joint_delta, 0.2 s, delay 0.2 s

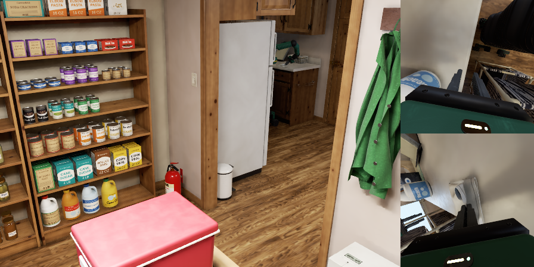R joints 58 68 54 104 -4 45 -18, 465 -128 53, -2 77 -64, 2 -64 -77, 4. L joints 41 7 25 128 -4 46 -104, 363 288 158, 0 0 -100, -100 1 0, 30. Torso joints 706. Base. Camera -3792 -3945 944, 53 77 -34, 82 -57 -1

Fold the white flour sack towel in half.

R507527491480497516481501 L500500500500499500501500
